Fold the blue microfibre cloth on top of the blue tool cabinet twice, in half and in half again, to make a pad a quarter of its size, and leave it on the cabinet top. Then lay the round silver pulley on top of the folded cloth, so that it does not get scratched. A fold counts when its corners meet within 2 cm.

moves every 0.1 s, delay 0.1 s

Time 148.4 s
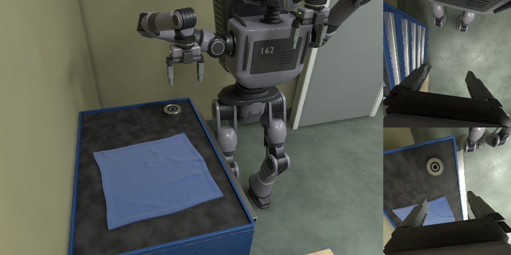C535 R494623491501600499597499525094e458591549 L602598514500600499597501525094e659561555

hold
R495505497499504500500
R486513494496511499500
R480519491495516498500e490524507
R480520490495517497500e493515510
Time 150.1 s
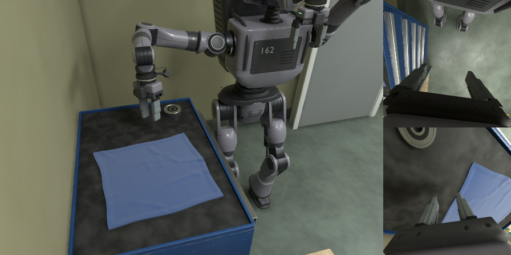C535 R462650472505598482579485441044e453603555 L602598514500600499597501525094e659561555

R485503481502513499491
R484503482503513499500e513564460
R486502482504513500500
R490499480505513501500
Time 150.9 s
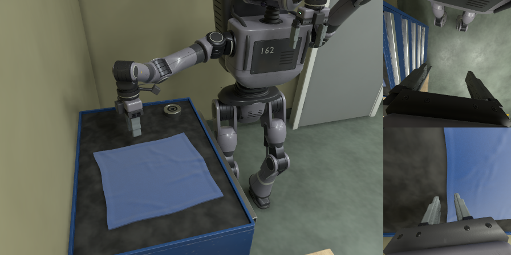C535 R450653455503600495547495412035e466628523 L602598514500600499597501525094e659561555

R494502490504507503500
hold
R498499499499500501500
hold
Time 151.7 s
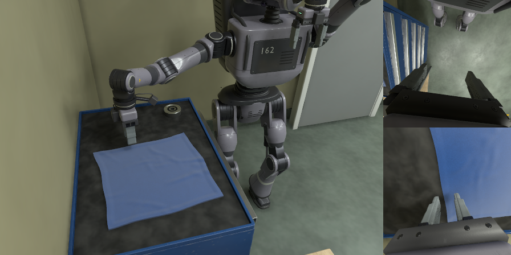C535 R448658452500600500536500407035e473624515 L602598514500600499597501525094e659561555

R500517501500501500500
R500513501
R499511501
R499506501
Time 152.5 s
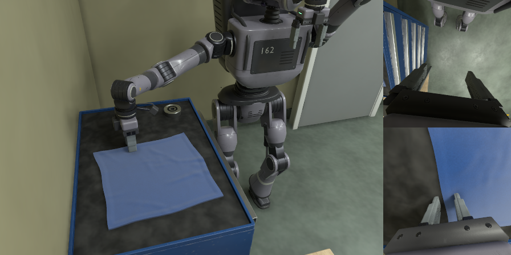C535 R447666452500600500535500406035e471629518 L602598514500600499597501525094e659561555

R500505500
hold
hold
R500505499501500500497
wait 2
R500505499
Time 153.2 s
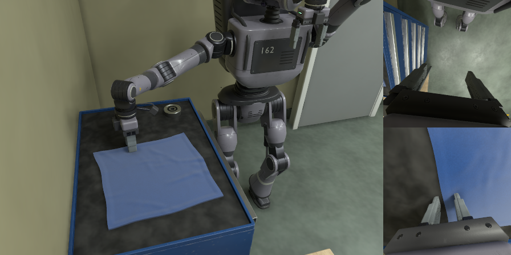C535 R447666452500600499535499406035e471629518 L602598515500600499597501525094e659561555

hold
R500505499501500500497
hold
R500505500501500500497
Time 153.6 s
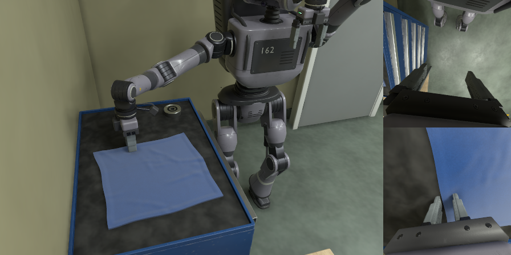C535 R447666452500600499535499406029e471629518 L602598515500600499597501525094e659561555

hold
R500505501501500501497
hold
R499505501502500500497
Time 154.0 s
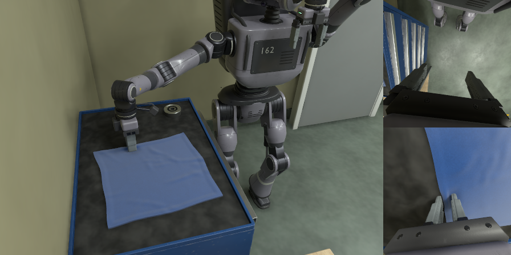C535 R448666452500600498535499406023e471629518 L602598514500600499597501525094e659561555

hold
R499505501501500500497
hold
R499505501502500500497
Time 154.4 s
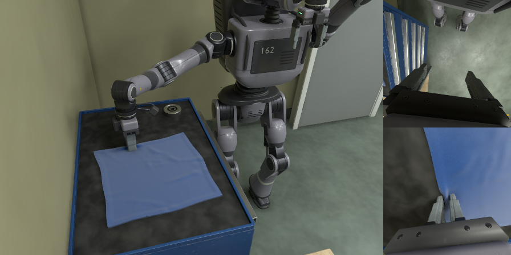C535 R448666452500600499535498406017e471629518 L602598514500600499597501525094e659561555

hold
R499505501501500501497
hold
R499505501501500500497
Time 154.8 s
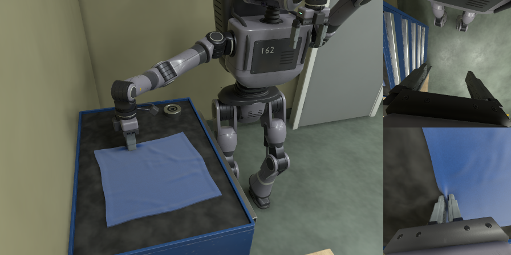C535 R448666452500600499535499406012e471629518 L602598514500600499597501525094e659561555

hold
R499505501502500500497
hold
hold
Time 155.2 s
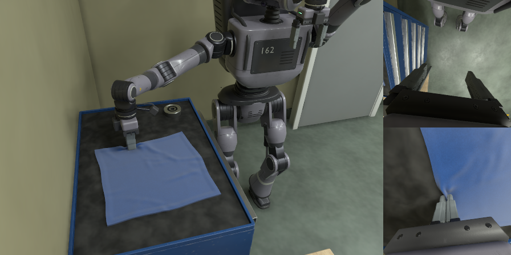C535 R448666452500600499535499406005e471629518 L602598515500600499597501525094e659561555

R500500505501501500500
R500495510501503500500
R500494515500504500507
R502495521500504500500
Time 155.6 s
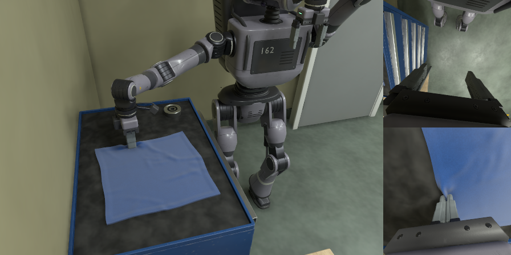C535 R447665454500600500533500406005e470629520 L602598514500600499597501525094e659561555

R502498526500504500500
R502500528501505500500
R503501529501506499500e478485536
R503502528500505499500
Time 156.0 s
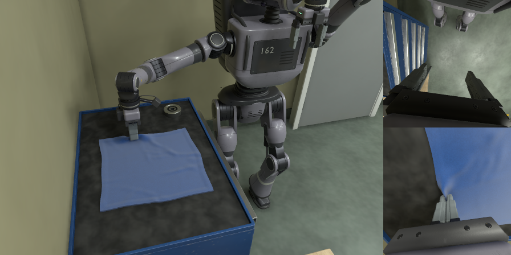C535 R448664464499600500527500404005e461630532 L602598514500600499597501525094e659561555

R503503524500504499500
R503503519500504499500
R501503510
R500501503
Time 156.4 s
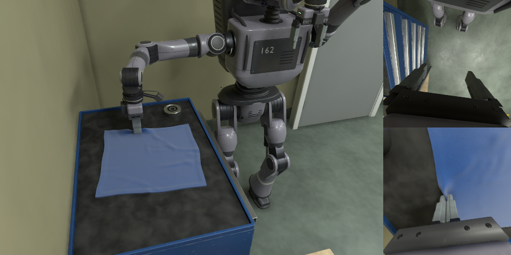C535 R450665474499600499520500402005e454616546 L602598514500600499597501525094e659561555

hold
hold
R500500500501500500540
R500500500501500500540
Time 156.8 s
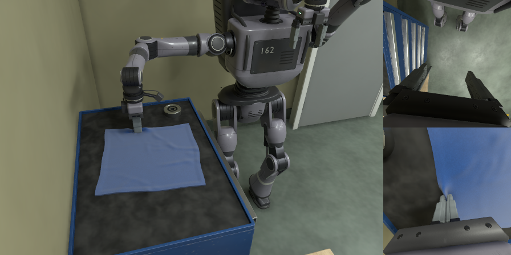C535 R450665475500600499520499402005e453614547 L602598514500600499597501525094e659561555

R500501500500500500540
R500500500500500500540
R500500501500500500540
R500500500500500500526
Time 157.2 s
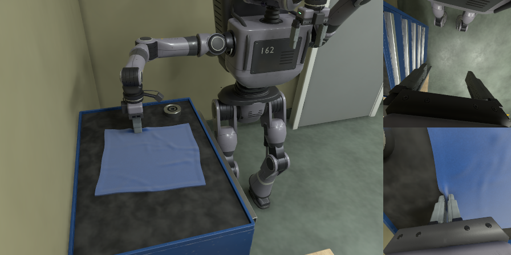C535 R450665475500600500520500402026e453615547 L602598514500600499597501525094e659561555

hold
hold
hold
hold
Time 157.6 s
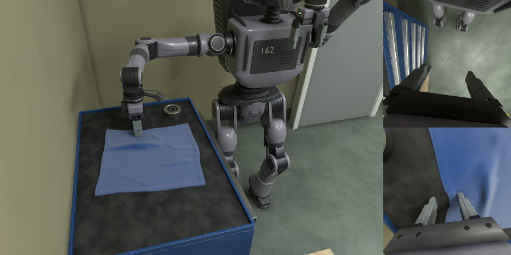C535 R450665475500600500520500402052e453615547 L602598514500600499597501525094e659561555

R500498500500501500500
R499487500500503500500
R498475500500506500500
R496474500500515500500
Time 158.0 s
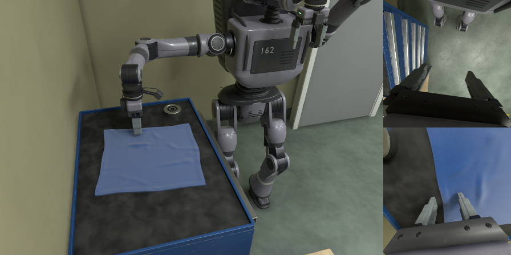C535 R449661475500600500516500401052e453615547 L602598514500600499597501525094e659561555

R492478499500525500497
R486484498500529501500
R482490498500529501500
R480494499500529500500
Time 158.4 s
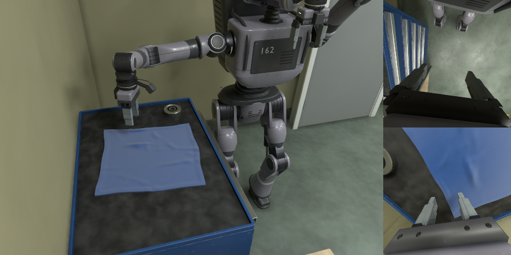C535 R445652475500600500479500402052e455621543 L602598514500600499597501525094e659561555

R479497499500529500500
R479499498500529501497
R479500498500529501500
R478501498500528501497
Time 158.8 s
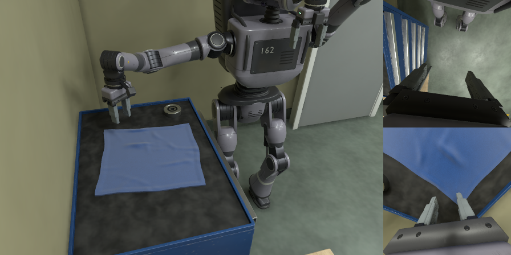C535 R436651474501600500439501421046e457624538 L602598514500600499597501525094e659561555

R478501498500528501500
R479503498500529501497
R480505498499529501500
R481509498499529501497
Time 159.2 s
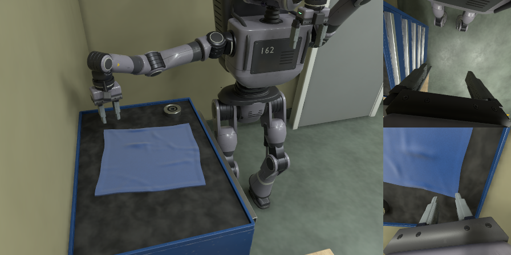C535 R426652474501600500411501455040e460624532 L602598514500600499597501525094e659561555

R484512498500527501500
R491509499500516501500
hold
hold
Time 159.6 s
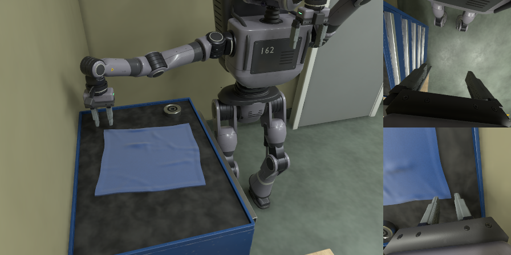C535 R421657473500600500401500486037e462623528 L602598514500600499597501525094e659561555

hold
R499509501500500500500
R499519502
R499521502500501500500
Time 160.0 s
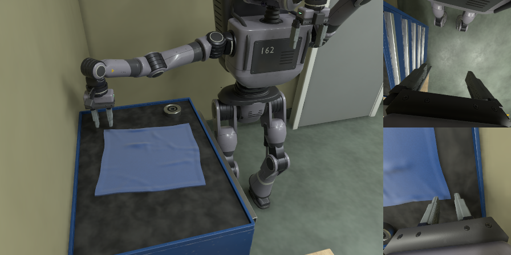C535 R421659474500600500401500486037e462624529 L602598514500600499597501525094e659561555

R499517502
R499513502
R499511502
hold
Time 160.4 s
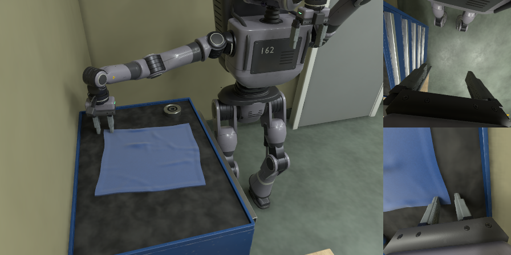C535 R420666475500600500401500487037e460627533 L602598514500600499597501525094e659561555

hold
hold
R500504500
hold
hold
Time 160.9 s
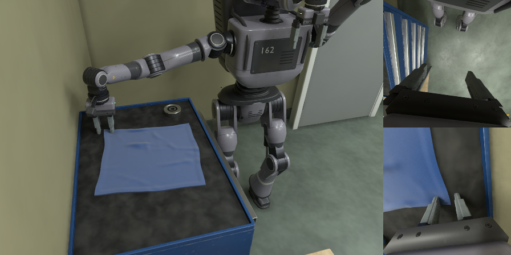C535 R420666475500600499401500487036e460627534 L602598514500600499597501525094e659561555

R500504500501500500497
R501505500
hold
hold
R500504499501499500497
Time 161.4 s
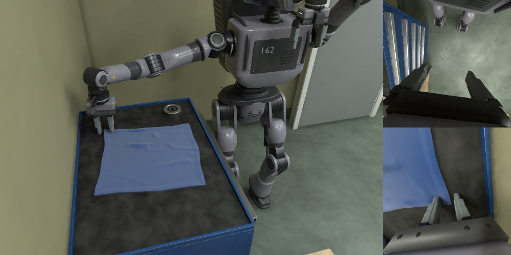C535 R421666475500600499401500487033e460627534 L602598515500600499597501525094e659561555

hold
R500504499500500500497
hold
R499504499501500501497
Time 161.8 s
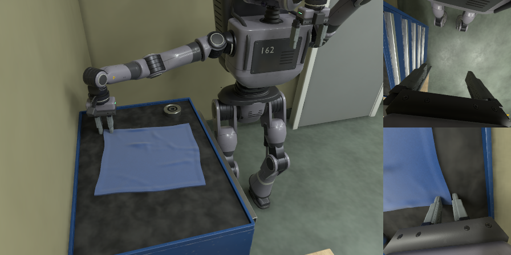C535 R421666475501600499401501487027e460627534 L602598514500600499597501525094e659561555

hold
R499504499500500500497
hold
R499504499500499501497
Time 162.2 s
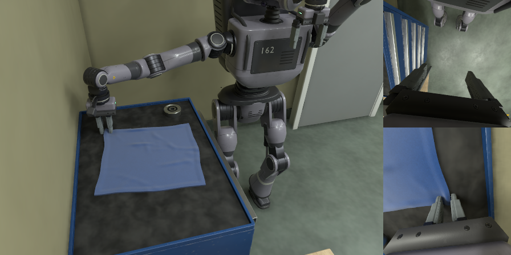C535 R421666475501600500401501487022e460627533 L602598514500600499597501525094e659561555

hold
R499504500501500500497
hold
R499504499501500501497
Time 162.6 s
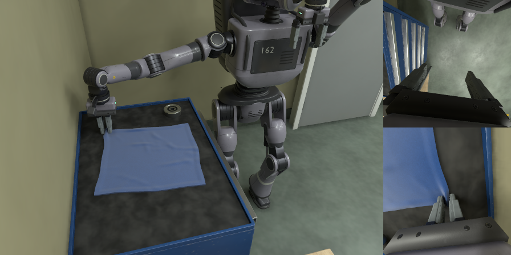C535 R421666475501600499401501486016e460627534 L602598514500600499597501525094e659561555

R499504500500500501500
R499504499500500500497
hold
R499505499501500500497
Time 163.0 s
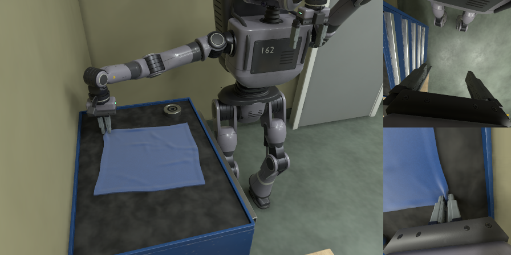C535 R421666475501600499401500486011e459627534 L602598515500600499597501525094e659561555

hold
R499504500500500501497
hold
hold
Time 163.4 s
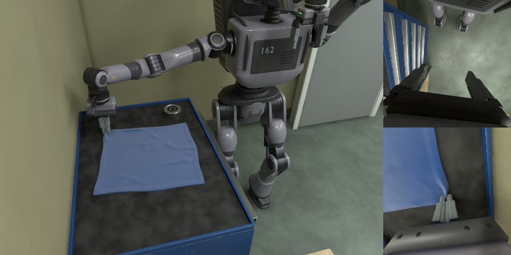C535 R421666475500600499401500487004e459627534 L602598514500600499597501525094e659561555

R502487500
R506471500
R513463501500500500507
R519464503
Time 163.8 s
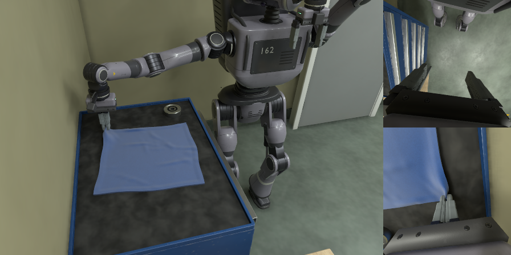C535 R422660475500600499401500487004e459626533 L602598514500600499597500525094e659561555

R520471503e495490507
R520480502501499500500e493487511
R520485503e493488512
R520486503500500499507e495488511 Le500500500
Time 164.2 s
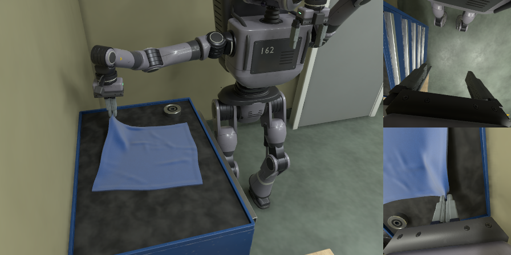C535 R431647476499600500401499486004e458621536 L602598514500600499597500525094e659561555

R517489502e497491509
R514493502e497494506
R513496501e498495505 Le501499500
R513496501e498495505 Le500502500
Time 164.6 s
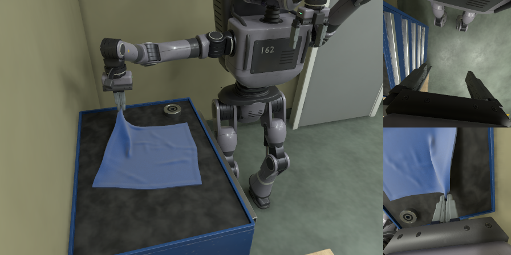C535 R438642477500600500401500486004e456617540 L602598514500600499597501525094e659560555

R512494502e500497504
R512495502e500498502
R512496501e500498502
R514496502e500499502
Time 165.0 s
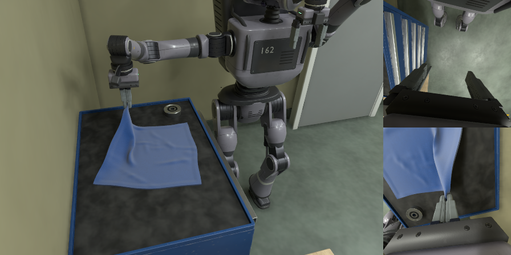C535 R444640478500600500401500486004e455616542 L602598514500600499597501525094e659561555

R518496503e498494506 Le500501500
R522496503e499495505
R527496504500500500500e499497504
R534498505e499500503
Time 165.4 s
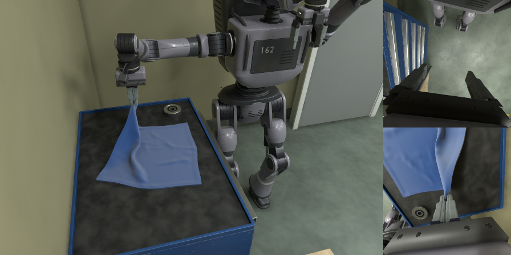C535 R450639478500600500401500486004e455614543 L602598514500600499597501525094e659561555

R539502505e500501501
R544507505e500501500
R546512505e500501500
R544518505500499500500
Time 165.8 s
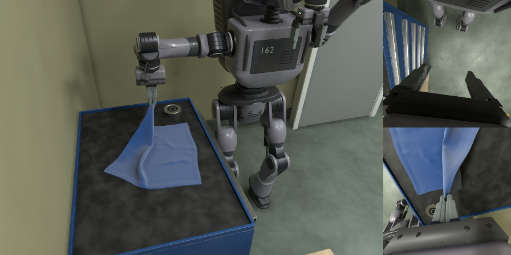C535 R467639480500600500401500486004e454615544 L602598514500600499597501525094e659561555

R540523505
R535527504
R526527503
R517522502
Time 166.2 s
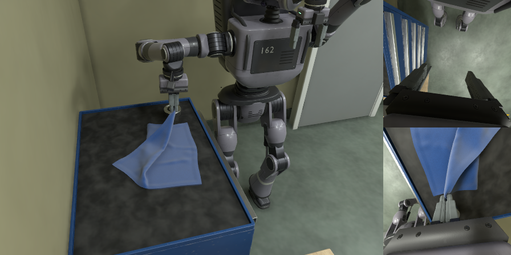C535 R485649482499600500401499485004e455615544 L602598514500600499597501525094e659561555

R507512501500500499500
hold
hold
hold
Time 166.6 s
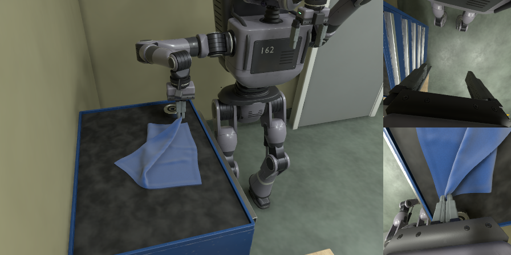C535 R489655483500600500401500485004e455616544 L602598514500600499597501525094e659561555

R501510502
R502520504
R501521503
R500517502500500500540
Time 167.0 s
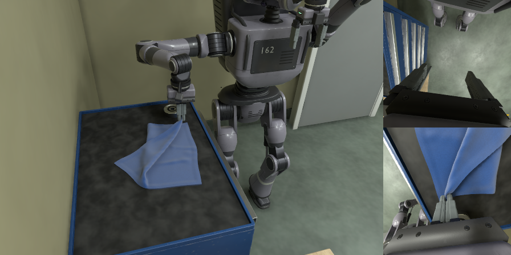C535 R490659484500600500401500485004e454617545 L602598514500600499597501525094e659561555

R500510501500500500540
R501503500499500500540
R501500500500500500540
R500500500500500500521
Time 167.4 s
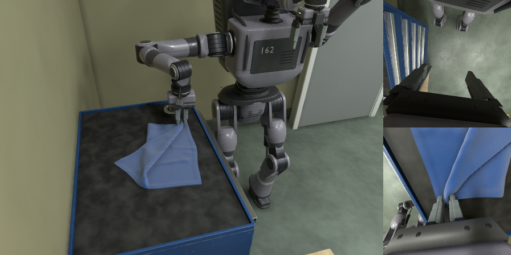C535 R490664484500600500401500485031e454618546 L602598514500600499597501525094e659561555

hold
hold
hold
hold
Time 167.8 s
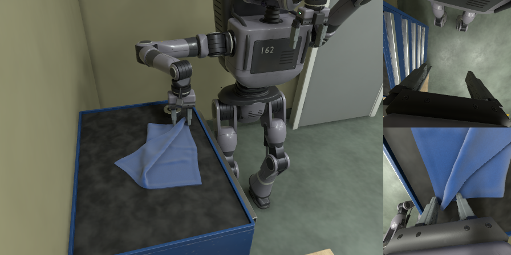C535 R490664484500600500401500485053e454618546 L602598514500600499597501525094e659561555

hold
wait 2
R499483499500501500500
R496467496499504501497
R486469484497510503500
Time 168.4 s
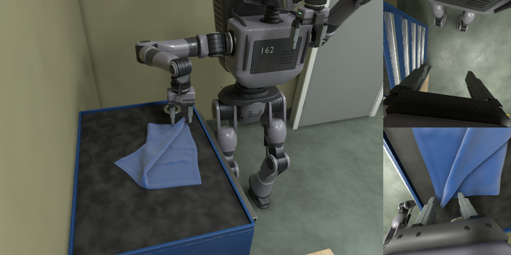C535 R489659484500600499401500487052e454617545 L602598514500600499597501525094e659561555

R475480473496515503500
R468490467495517503500
R466497465494517504500
R466500464494517504497
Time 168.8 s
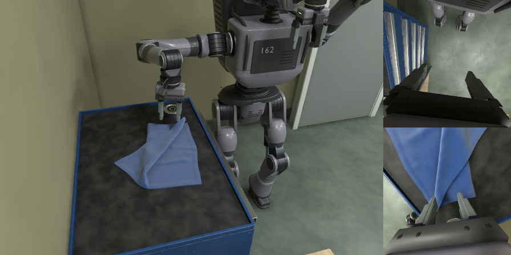C535 R478651472495600494401495509049e456614541 L602598514500600499597501525094e659561555

R466501463494517504500
R466501463493517503497e509491485
R466501463492517503500e511488482
R466500464492516503497e513489479
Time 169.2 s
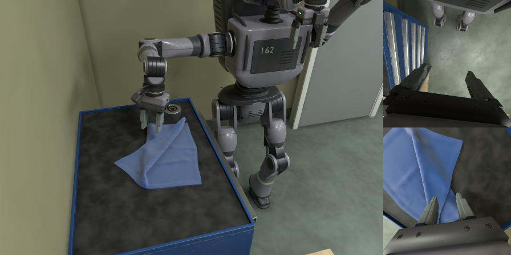C535 R463651456488599488407493536043e459611534 L602598514500600499597501525094e659561555

R465500463492517502500e516494477
R466503463492517502497e520496473
R467506464492516502500e525497470
R472508470493513502500
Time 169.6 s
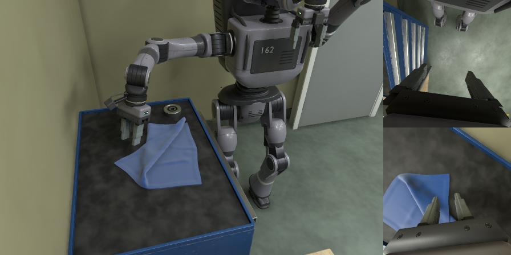C535 R448652440482596481419496559037e467607523 L602598514500600499597501525094e659561555

R477510475494511501500
R485508484496507501500
R494504493498503501500
R498501498499500501497
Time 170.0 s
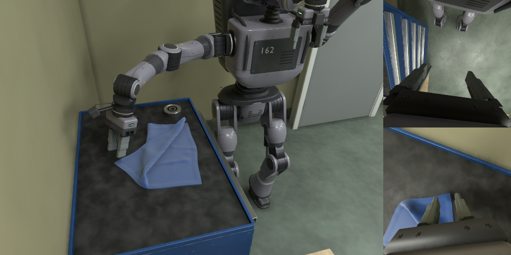C535 R439655432478595478429500570037e479609511 L602598514500600499597501525094e659561555

hold
hold
hold
R500500500
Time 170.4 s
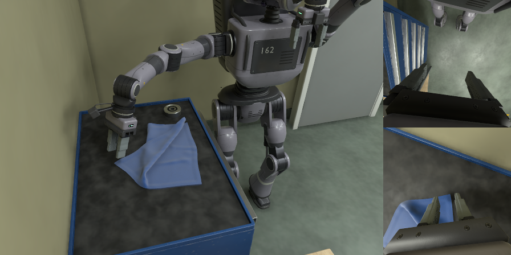C535 R439655431477595477428500570034e479609510 L602598514500600499597501525094e659561555

hold
hold
R500509501499500500500
R500518502
R498520502
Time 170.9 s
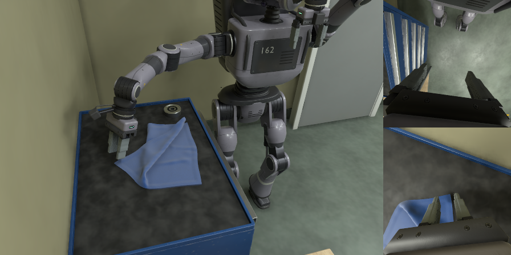C535 R439658432477594476428500570034e478610512 L602598514500600499597501525094e659561555

R499518501501500499500
R500514501
R500512501501500499497
R500507500501500499500
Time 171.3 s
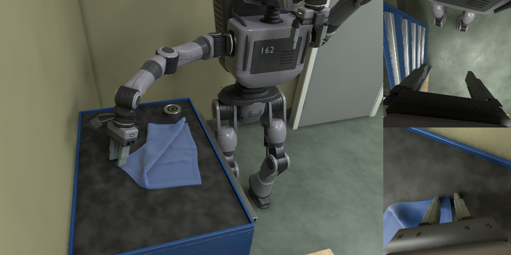C535 R439665432478595477428500570035e476613512 L602598514500600499597501525094e659561555

hold
R501505499
R500505500501500500497
hold
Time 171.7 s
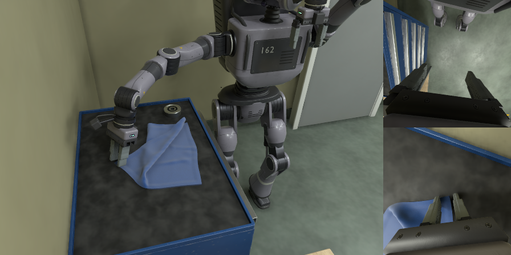C535 R439665432479595477428501570029e478613511 L602598515500600499597501525094e659561555

R499505500501500501497
hold
R499505501501500500497
hold
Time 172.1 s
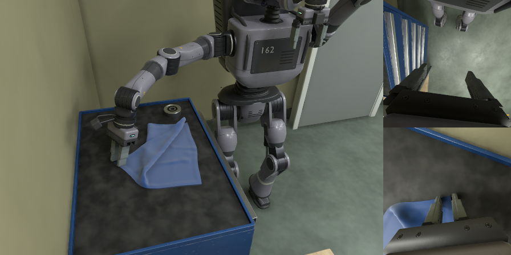C535 R440665432479595477429501570023e478613511 L602598515500600499597501525094e659561555

R499505501502500501497
hold
R498505501501500501497
hold
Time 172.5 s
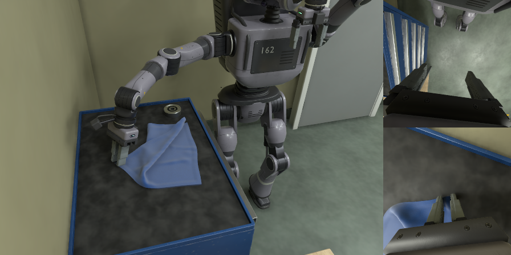C535 R440665432479595477429501570017e478613511 L602598515500600499597501525094e659561555

R498505501501500500497
hold
R498505501501500501497
hold
